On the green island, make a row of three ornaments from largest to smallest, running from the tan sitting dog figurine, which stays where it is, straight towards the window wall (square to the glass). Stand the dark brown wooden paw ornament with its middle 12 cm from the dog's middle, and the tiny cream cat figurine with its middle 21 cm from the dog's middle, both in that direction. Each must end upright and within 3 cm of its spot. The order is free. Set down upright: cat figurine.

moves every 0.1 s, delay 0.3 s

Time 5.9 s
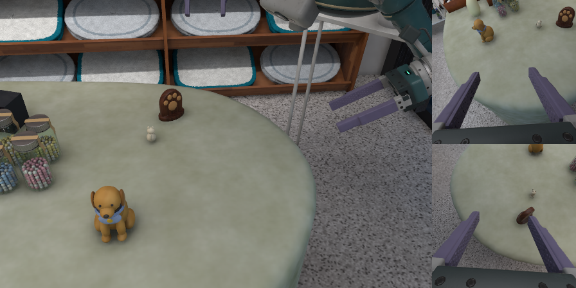C539 R493594494500574433400505506080e521580572 L554602394416554501511516598080e621597440

hold
L493502500
L481506501500500499500
L466510500499501496500
L455513497498501493500
L449515495498501489500
L448516494497502485500e473500447
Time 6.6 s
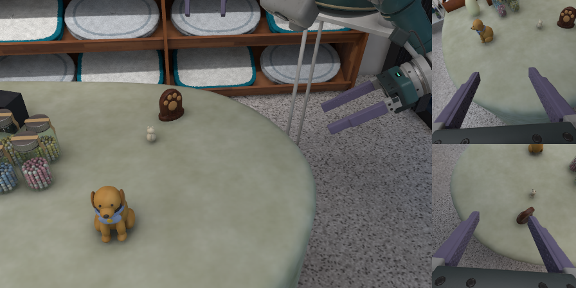C539 R493594494500574433400505506080e521580572 L546604394417556501512516598080e618598437

L449516493496502483500
L451516494496501482500
L455515496496501481500
L457514498496501481500
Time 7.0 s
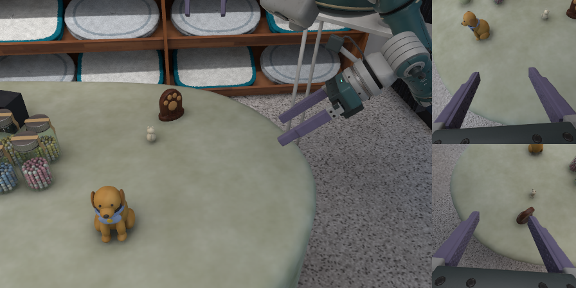C539 R493594494500574433400504506080e521579572 L524611392430571501519517597080e607598416

L460513499497501483500
L465512502498500486500
L468512504498500488500
L466513508499500489500e447501505
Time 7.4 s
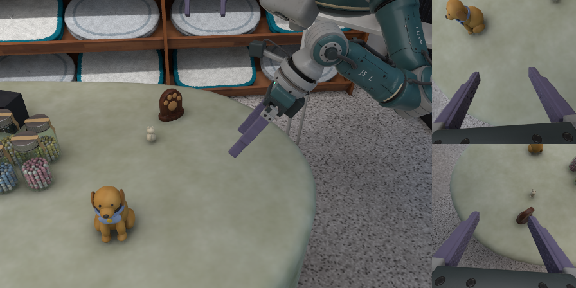C539 R493594494499574433400504506080e521579572 L506617392451587498525516595080e586588396

L460515517501500491500e442509518
L456516529503501494500
L459517537504501499500
L464518543505501504500
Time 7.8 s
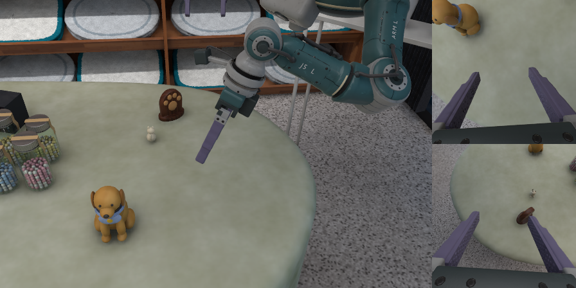C539 R493594494500574433400504506080e521580572 L491623396466594497527513595080e563587397

L468518548507501508500e484522534
L472517551507501510500e491529541
L476518553508501511500e496529546
L478518553507501510500e498525548
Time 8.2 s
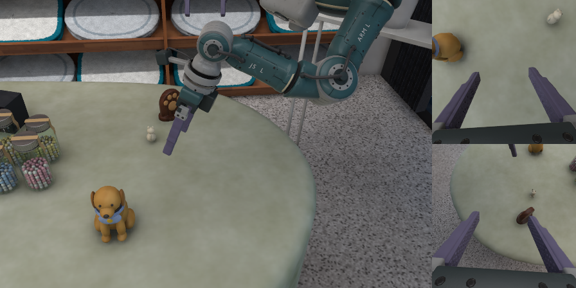C539 R493594494500574433400504506080e521580572 L475630413463593504528507596080e550592409

L479519550506501509500e497518549
L480518545504501507500e496512545
L483516534e493504535
L488511520501500502500e493500522
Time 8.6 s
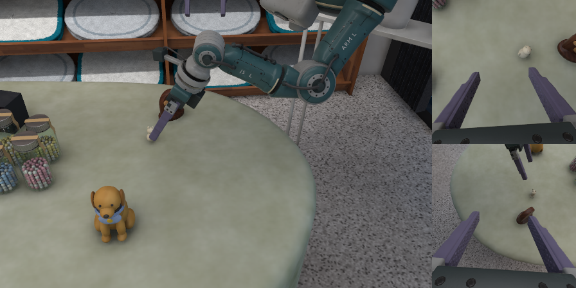C539 R493594494500574433400505506080e521580572 L466638434451586514529501596080e548602428

L493504509
hold
L500500500
hold
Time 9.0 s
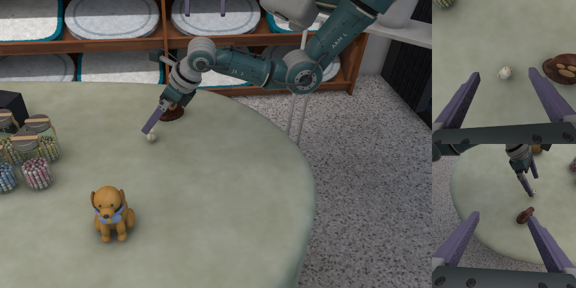C539 R493594494500574433400504506080e521580572 L461642445448584516530500595080e546603439

L499505500
L497515500e498499507
L495523501500500500460e496499509
L494526502500500500460
L494523501500500500460
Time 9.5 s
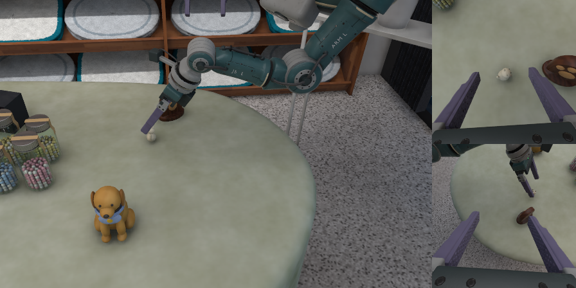C539 R493594494500574433400505506080e521580572 L460644445448584516530500595080e546603440

L495518501
L496512501500500500469
hold
L500501500
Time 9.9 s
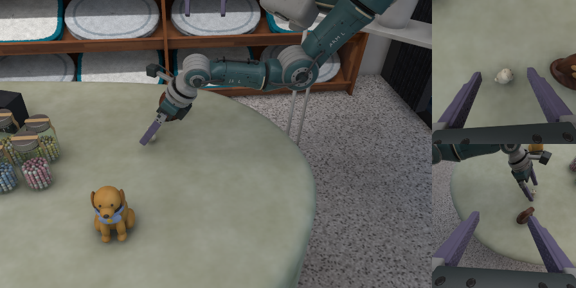C539 R493594494500574433400505506080e521580572 L458654445448584517530500595066e544602441

hold
L500500500500500500476
L500500500
hold
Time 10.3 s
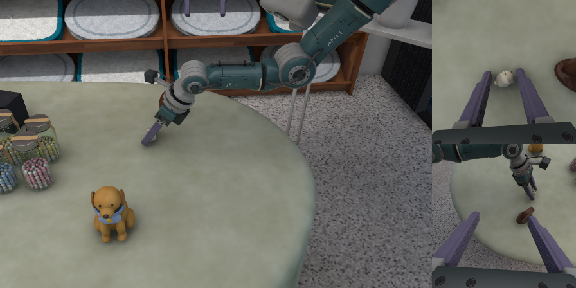C539 R493594494500574433400505506080e521580572 L457656445448584516530500595039e543601441

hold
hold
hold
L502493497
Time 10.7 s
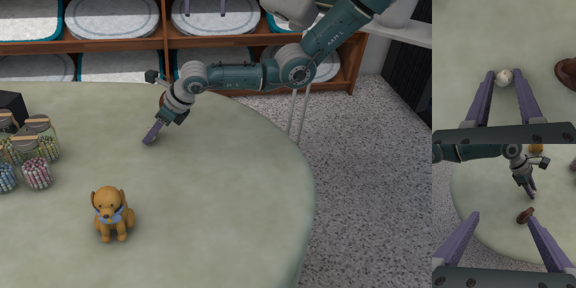C539 R493594494500574433400505506080e521580572 L457656445448584517530500595031e543601441

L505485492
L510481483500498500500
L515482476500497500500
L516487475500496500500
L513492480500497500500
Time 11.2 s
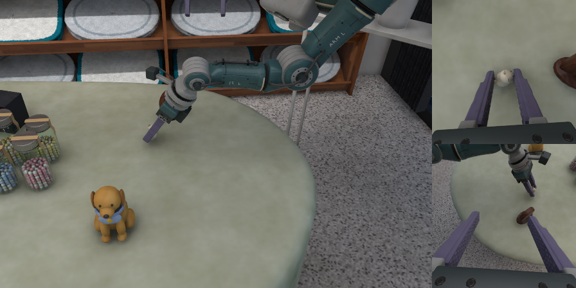C539 R493594494500574433400505505080e521580572 L459651442448584516529500596032e546603440

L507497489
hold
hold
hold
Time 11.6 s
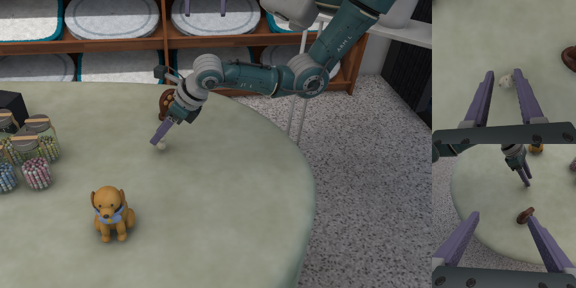C539 R493594494500574433400505505080e521580572 L465647434447584514525500597032e550605437

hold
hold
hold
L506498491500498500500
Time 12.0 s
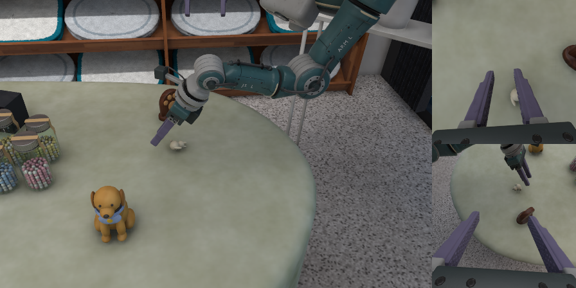C539 R493594494500574433400505506080e521580572 L464647434447584514525500597027e550605437

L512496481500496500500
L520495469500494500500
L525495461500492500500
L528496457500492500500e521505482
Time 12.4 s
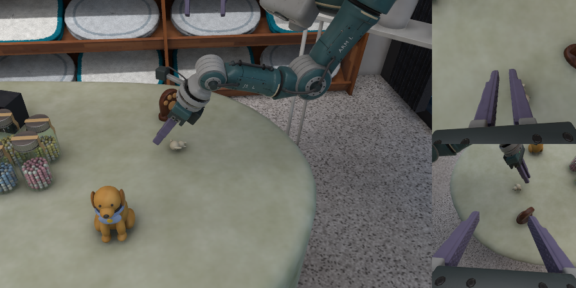C539 R493594494500574433400505505080e521580572 L467647430447584512522500597016e552606436

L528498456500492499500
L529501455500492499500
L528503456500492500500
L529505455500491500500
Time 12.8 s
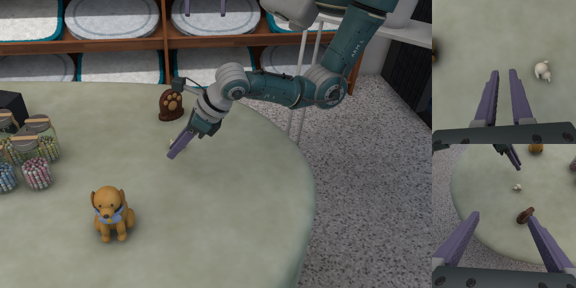C539 R493594494500574433400505505080e521580572 L478645412446584506511500599016e560608429

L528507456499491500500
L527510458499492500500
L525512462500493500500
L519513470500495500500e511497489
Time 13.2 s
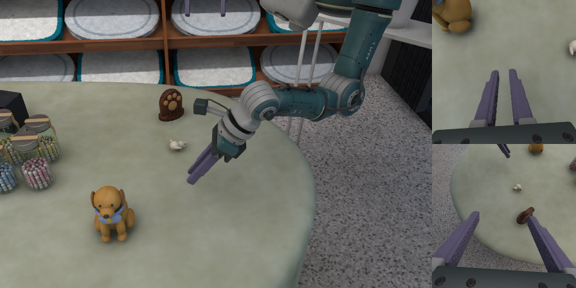C539 R493594494500574433400505505080e521580572 L490647393445584499499500600016e568609424

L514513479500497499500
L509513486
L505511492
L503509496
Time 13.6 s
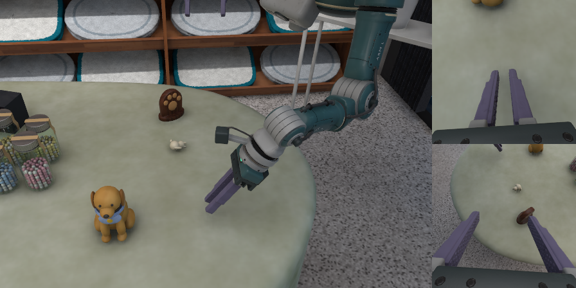C539 R493594494500574433400505506080e521580572 L498652380446584496491499600016e572608419

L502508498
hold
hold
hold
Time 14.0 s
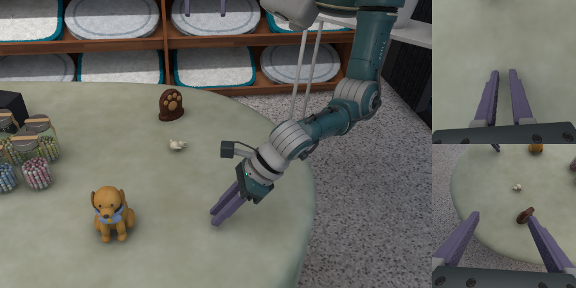C539 R493594494500574433400505506080e521580572 L500656378446584496491500600016e573607419

L496497510500501500540
L492493521500502500540
L487488533500505500540
L485483542500508500540
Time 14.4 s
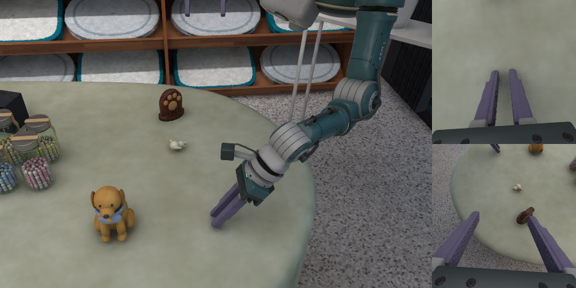C539 R493594494500574433400505506080e521580572 L499656379446584496492500600016e573608420

L484479545500510500540
L484478545500511500540
L483477546500511500540e492501507
L483478547501511500534
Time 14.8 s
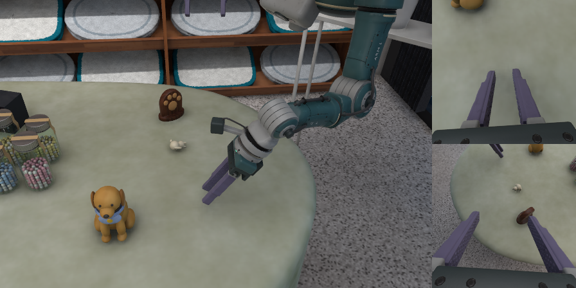C539 R493594494500574433400505506080e521580572 L494649395446584501501500600037e572610425

L482481548501512500500
L481486548501512500500
L480495547501511500500
L480503544500509501500
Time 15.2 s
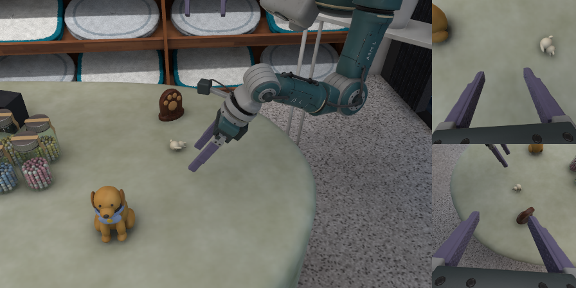C539 R493594494500574433400505506080e521580572 L487640415447584509517500598073e567610429

L483509534500506501500
L488511523500504500500
L493508511
hold
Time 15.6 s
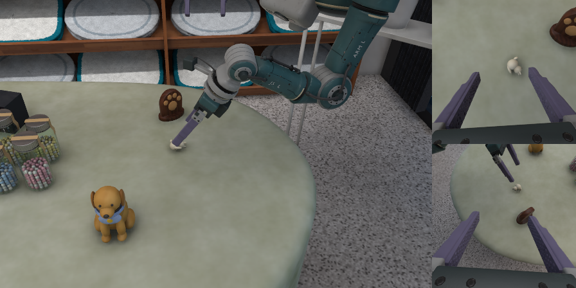C539 R493594494500574433400504506080e521580572 L479641433448584516530500595080e561610436

hold
hold
hold
Le502500495
Le503499490
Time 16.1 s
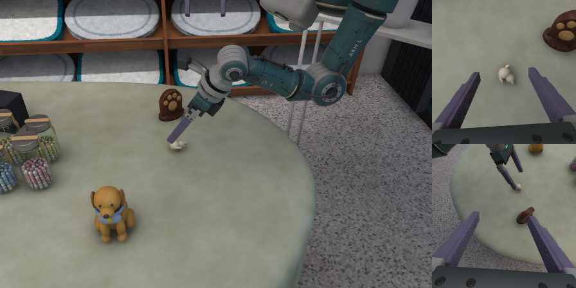C539 R493594494500574433400505506080e521580572 L477643436448584517532500595080e560609437

Le503499487
Le504499487
L501503501501497502500
L502505501502494504500
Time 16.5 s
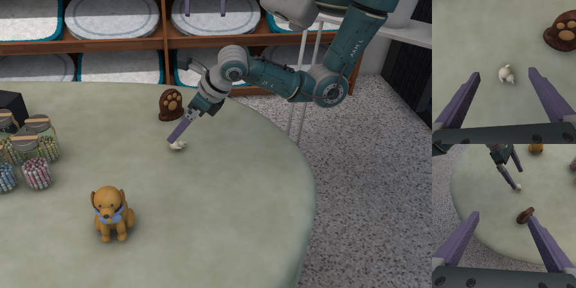C539 R493594494500574433400505506080e521580572 L477643436448584517531500595080e561609434

L502507502503492508500e519508519
L501506501503490512500
L501506501502489514500
L501505500501489515500
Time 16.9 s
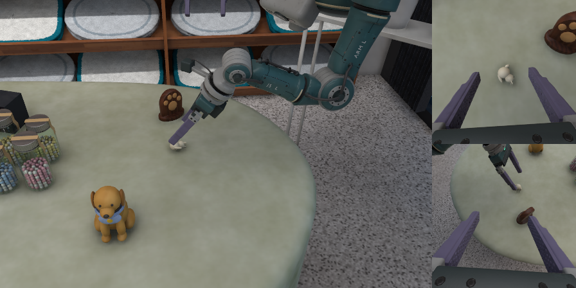C539 R493594494500574433400505506080e521580572 L478644436442580515525500597080e565611435

L500505500501489515500
L501505500501488515500
L501505500501488515500
L502505500500489514500
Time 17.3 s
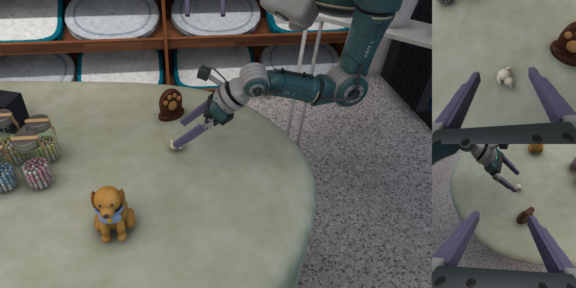C539 R493594494500574433400505505080e521580572 L478647436425566507509500600080e577613444

L502505500499490511500
L503506500499492508500e508497514
L502504500499495504500e504499506
hold
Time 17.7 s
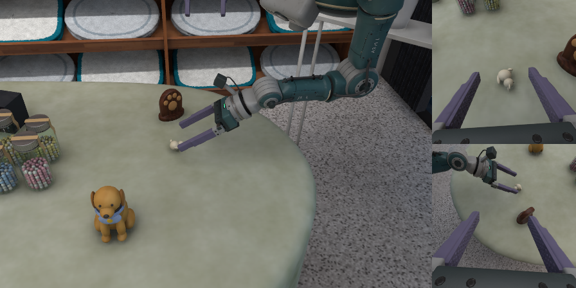C539 R493594494500574433400505505080e521580572 L479649436414550494493500600080e584612454

hold
hold
L497505500500499502464
L494509500500498505500
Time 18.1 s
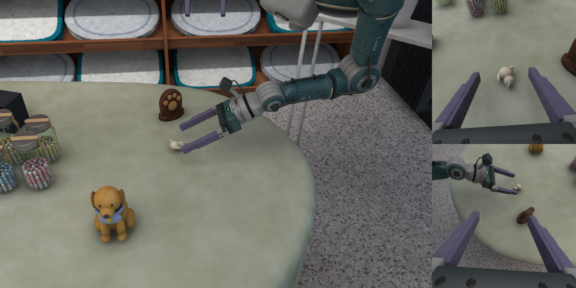C539 R493594494500574433400505506080e521580572 L479650436412547490488500599080e585612455

L493511500500497505500
L494510500499498504500
L495509500
L496507499
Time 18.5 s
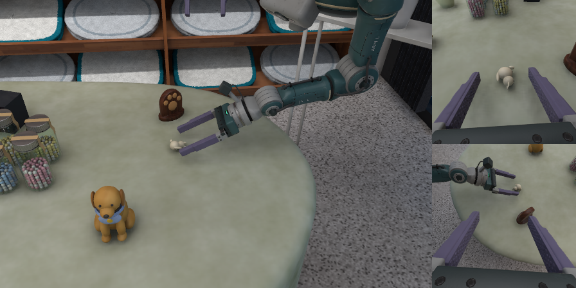C539 R493594494500574433400505506080e521580572 L477653436410542487486500599076e583612455

L498504499
hold
hold
L500500500500500500472
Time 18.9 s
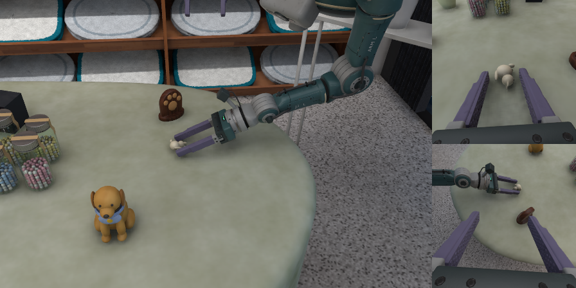C539 R493594494500574433400504506080e521580572 L475656436410541486485500599044e581612454

hold
hold
hold
hold
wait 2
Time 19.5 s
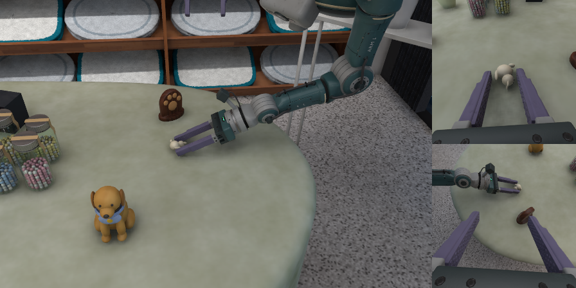C539 R493594494500574433400505506080e521580572 L476656436410541486485500599032e581612454

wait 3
L500491500500501499500
L501483499501502498500
L502481498501503496500
L502483497501504494500e501500501
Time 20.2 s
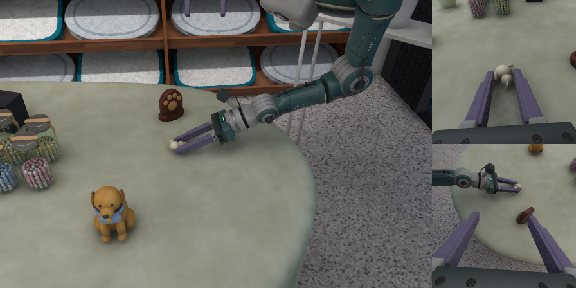C539 R493594494500574433400505506080e521580572 L476655436410541487486500599031e581612454

L501489498
hold
hold
hold
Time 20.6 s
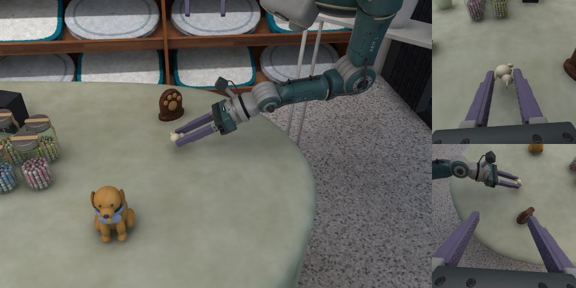C539 R493594494500574433400505506080e521580572 L476648435412547491490500600031e582612455

L503497491500502498500
L507494483500505496500e502502483
L509494479500509492500e499502477
L508496481500512489500e493502472
L508497483499513487500e489501468
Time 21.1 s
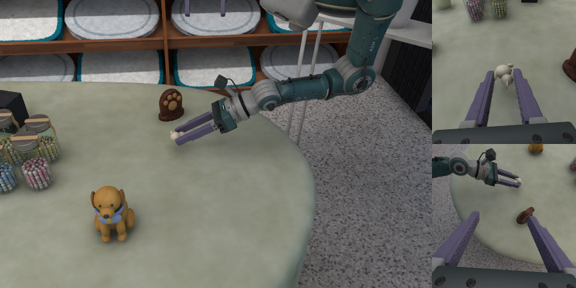C539 R493594494500574433400505506080e521580572 L477647433413549493492500600031e583613451

L508499484498512486500
L508500485498511484500
L508501486497510484500
L509500486496510484500
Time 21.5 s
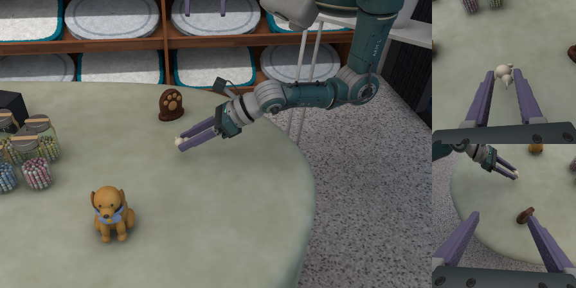C539 R493594494500574433400505506080e521580572 L481645425422562506509501600031e579613439

L510501486496510484500
L509500485495510484500
L508500485495510485500
L509500484494510485500
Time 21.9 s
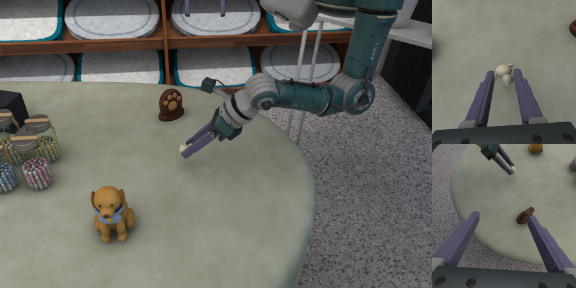C539 R493594494500574433400505506080e521580572 L484645419440579513524502597031e571610427

L509500484493510485500
L509499485493510485500
L509499485492509486500e483483482
L509499483491509487500e485483483
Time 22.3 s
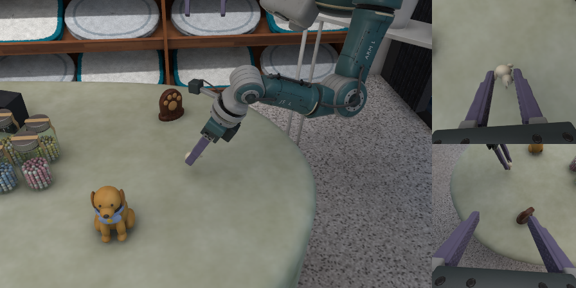C539 R493594494500574433400504506080e521580572 L488646413460591513538503592031e562605419

L509500483491510487500
L508500483491510487500
L508499483491510487500
L508498482490510488500
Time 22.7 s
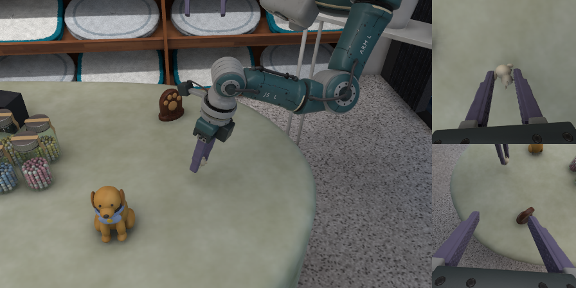C539 R493594494500574433400504506080e521580572 L492645406481598505551505586031e555598413

L508499483489510488500
L508499482489510488500
L507499482489510489500
L507499481488510490500
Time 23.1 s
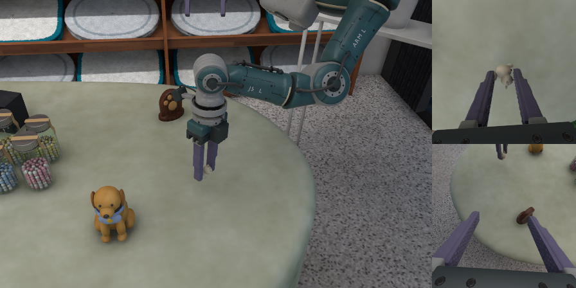C539 R493594494500574433400504506080e521580572 L495645398499600493564506576030e549593411

L508499481488511490500
L507500480488512491500
L507501479488512492500
L507504479490512494500
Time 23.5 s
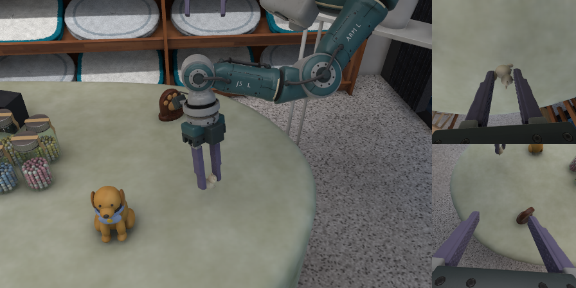C539 R493594494500574433400505506080e521579572 L498645391513596475576507565030e545590411

L506508479492512496500
L505513483494509498500
L503517490497505499500
L501516496
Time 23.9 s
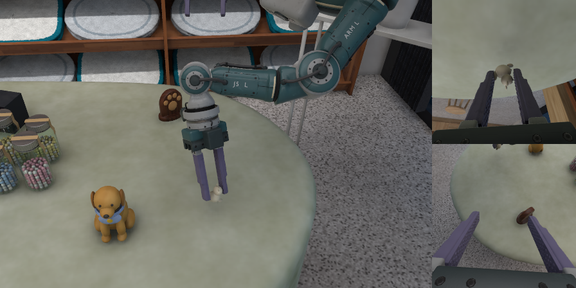C539 R493594494500574433400505506080e521579572 L501646382517589458587507549030e547590410

L500513499
L500510500500500500500
L500508500
hold
